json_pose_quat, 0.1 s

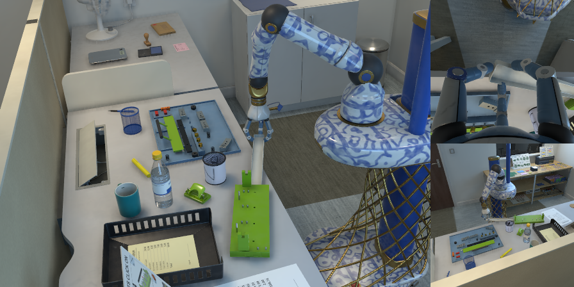R 345 -276 37, 2 9 -100, 43 90 9, 41, tips 0 -26 145, 26 11 145, -27 14 145. Base. Camera 827 1358 1106, -15 -83 -54, -97 22 -6
{"arm": {"position": [0.345, -0.276, 0.037], "rotation": [0.001, 0.221, 0.974, 0.045], "gripper": 0.041, "thumb": [0.000, -0.026, 0.145], "index": [0.026, 0.011, 0.145], "middle": [-0.027, 0.014, 0.145]}, "base": [0.000, 0.000, 0.000]}

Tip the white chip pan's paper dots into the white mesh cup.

{"arm": {"position": [0.353, -0.277, 0.053], "rotation": [-0.002, 0.209, 0.978, 0.016], "gripper": 0.025, "thumb": [-0.001, -0.022, 0.144], "index": [0.001, 0.009, 0.137], "middle": [-0.002, 0.011, 0.136]}}
